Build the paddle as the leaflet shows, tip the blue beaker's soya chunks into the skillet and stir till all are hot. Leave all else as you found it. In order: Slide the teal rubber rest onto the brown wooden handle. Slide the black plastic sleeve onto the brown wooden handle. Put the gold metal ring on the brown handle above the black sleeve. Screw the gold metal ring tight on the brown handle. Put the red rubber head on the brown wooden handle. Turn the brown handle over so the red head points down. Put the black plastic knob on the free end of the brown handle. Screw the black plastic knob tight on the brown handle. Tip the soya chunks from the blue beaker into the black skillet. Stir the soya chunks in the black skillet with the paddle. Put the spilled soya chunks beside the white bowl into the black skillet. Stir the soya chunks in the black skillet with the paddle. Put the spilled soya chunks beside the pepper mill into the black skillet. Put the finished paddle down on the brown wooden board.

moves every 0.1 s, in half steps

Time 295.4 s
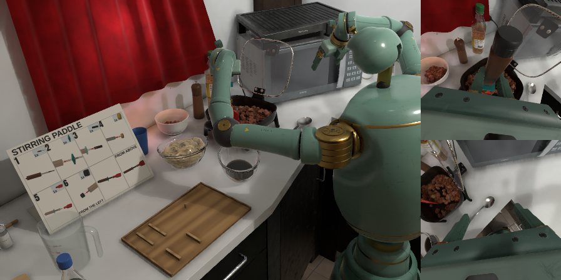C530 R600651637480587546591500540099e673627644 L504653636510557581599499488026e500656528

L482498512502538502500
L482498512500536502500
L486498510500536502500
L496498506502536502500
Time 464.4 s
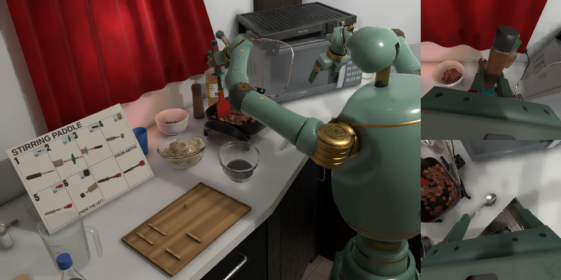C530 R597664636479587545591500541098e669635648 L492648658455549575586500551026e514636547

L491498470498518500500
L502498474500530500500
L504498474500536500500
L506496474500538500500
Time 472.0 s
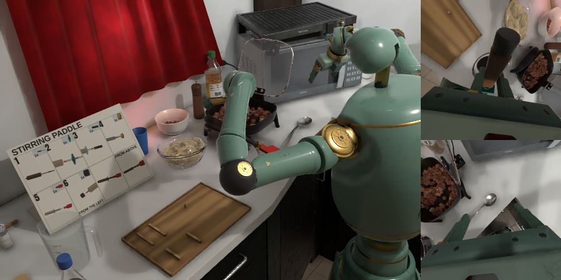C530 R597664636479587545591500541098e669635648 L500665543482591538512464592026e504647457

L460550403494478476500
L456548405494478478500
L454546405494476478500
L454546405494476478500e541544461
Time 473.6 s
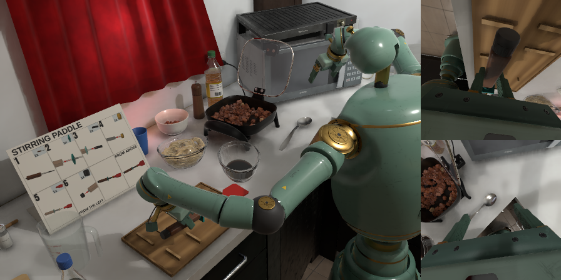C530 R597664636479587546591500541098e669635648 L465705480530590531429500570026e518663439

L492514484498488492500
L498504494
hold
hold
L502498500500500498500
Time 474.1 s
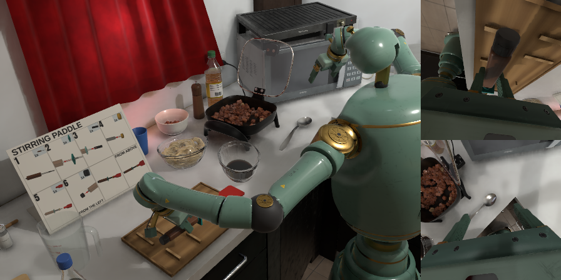C530 R597664636479587546591500541098e669635648 L464706478530590531427501568026e517663440

hold
L500512500
L500536498
L502548496
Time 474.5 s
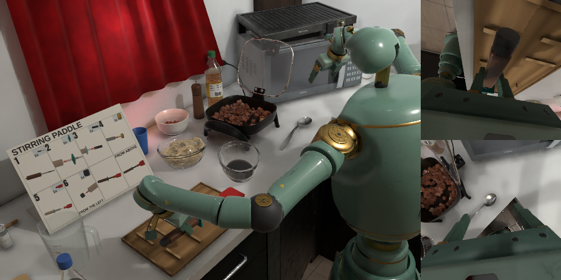C530 R597664636479587546591500541098e669635648 L464710479531590530427502568026e517663440

L502544494
L502532496
L502522500e498510502
L502514500
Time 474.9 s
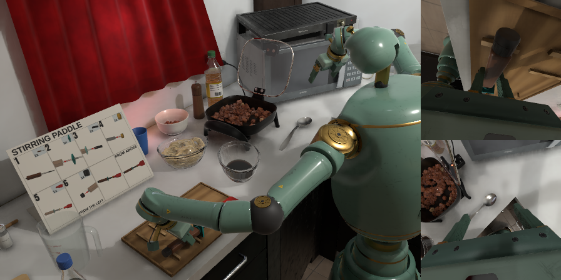C530 R597664636479587546591500541098e669635648 L465717478531590530427502568026e517664440

hold
hold
hold
L500502500498502500528
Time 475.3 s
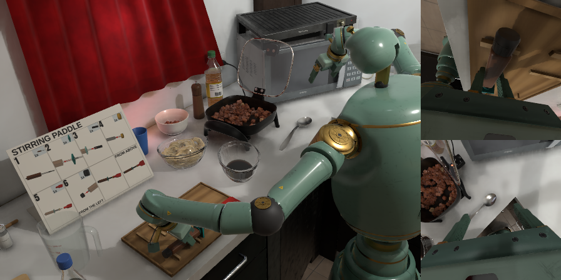C530 R597664636479587546591500541098e669635648 L465718478531590531427502568026e517665440

L500496498
L496476494
L492454492
L490442490498500502500
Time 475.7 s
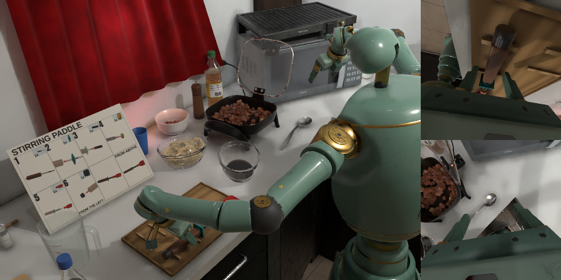C530 R597664636479587546591500541098e669635648 L464714477531590531427502568054e517663441

L492440488494500504505
L492442490486500510500
L494444492480500516504
L496444494476500520500e502498498
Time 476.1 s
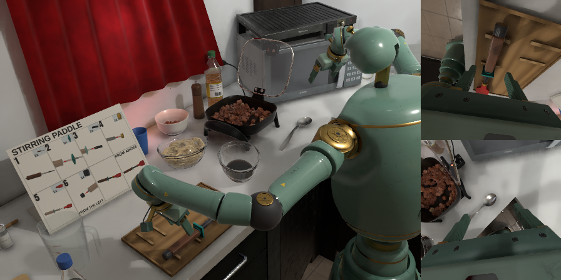C530 R597664636479587546591500541098e669635648 L462701475524594523427502568063e517661440

L496444492476500522504e504496494
L494446492476500522500e502486494
Re500500498 L496450494476502518503e500478498
L496456496480502516500
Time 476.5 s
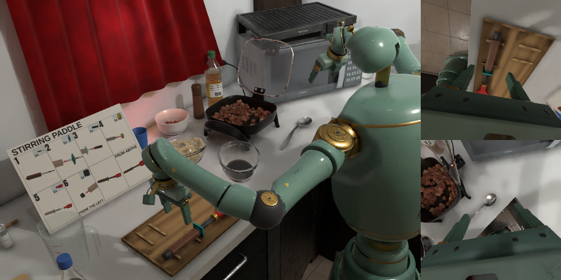C530 R597664636479587546591500541098e669635648 L460689474508600505427502568070e517658439

L498466496486500512500
L500482498492500506500
hold
hold
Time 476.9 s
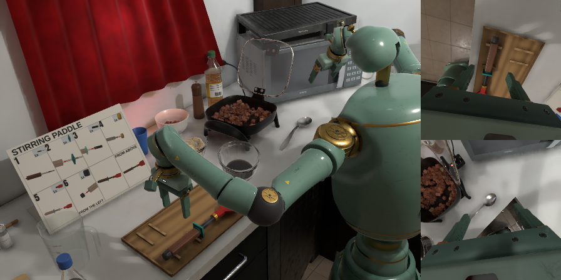C530 R597664636479587545591500541098e669635648 L460685473502600498427502568070e517657439

hold
hold
hold
L498500500
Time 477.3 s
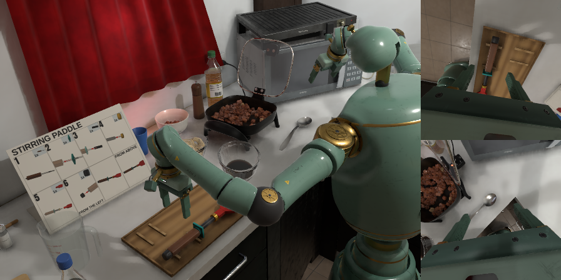C530 R597664636479587546591500541098e669635648 L460685473502600498427502568070e517657439

hold
L500500500
hold
hold
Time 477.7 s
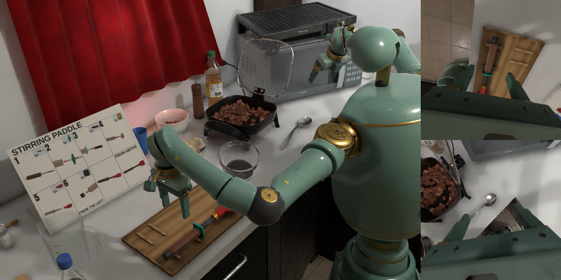C530 R597664636479587546591500541098e669635648 L460685473502600498427503568070e517657440

hold
hold
hold
hold
hold
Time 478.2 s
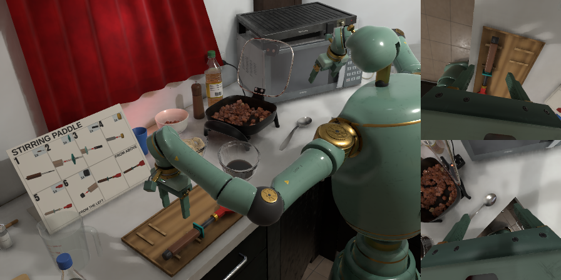C530 R597664636479587546591500541098e669635648 L460685473502600498427502568070e517657440

hold
hold
hold
hold
hold
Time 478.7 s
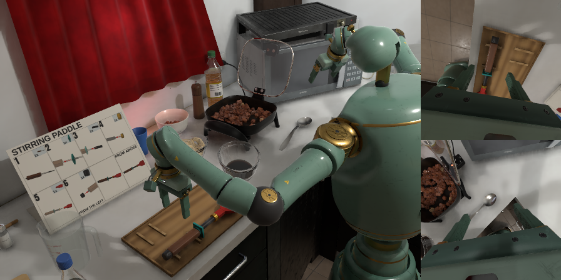C530 R597664636479587546591500541098e669635648 L460685473502600498427502568070e517657440

hold
hold
hold
hold
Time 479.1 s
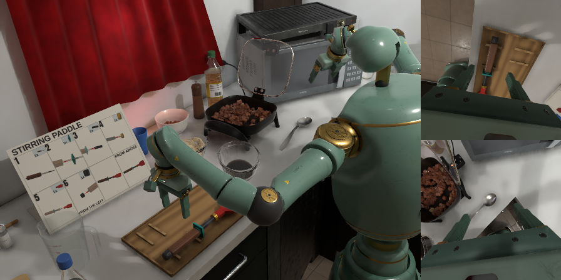C530 R597664636479587546591500541098e669635648 L460685473502600498427502568070e517657440

done
